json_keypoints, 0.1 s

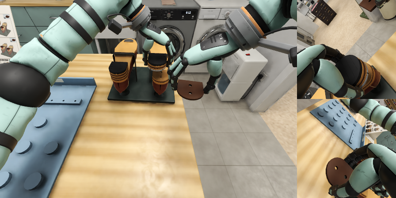R 469 -94 203, 0 0 -100, 21 98 0, 54, tips 13 6 104, 17 72 105, 4 73 105. L 615 -30 172, 1 0 -100, 7 100 0, 54, tips 13 -5 105, 18 -71 105, 3 -71 105. Base. Head 0 29. Camera 256 -2 398, 67 0 -74, 0 -100 0
{"right": {"points": [468.8, -94.6, 323.1, 461.4, -130.7, 203.0, 477.2, -58.1, 203.2], "thumb": [13.5, 5.6, 104.3], "index": [17.2, 72.2, 105.4], "middle": [3.6, 72.7, 105.1]}, "left": {"points": [614.8, -30.0, 292.2, 618.1, 6.9, 172.2, 612.8, -67.1, 172.2], "thumb": [12.6, -4.5, 104.6], "index": [17.7, -71.3, 105.3], "middle": [3.4, -71.4, 105.2]}, "base": [0.0, 0.0, 0.000], "head": [-0.001, 0.499]}

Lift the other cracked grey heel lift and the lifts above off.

{"right": {"points": [494.6, -84.2, 320.9, 490.5, -113.1, 200.7, 501.8, -54.6, 201.0], "thumb": [13.5, 11.5, 104.3], "index": [17.0, 67.3, 105.4], "middle": [3.7, 72.0, 105.0]}, "left": {"points": [613.0, 2.0, 292.9, 615.6, 31.7, 172.9, 611.3, -27.8, 172.9], "thumb": [12.7, -9.2, 104.7], "index": [17.6, -67.2, 105.3], "middle": [3.4, -69.3, 104.9]}}
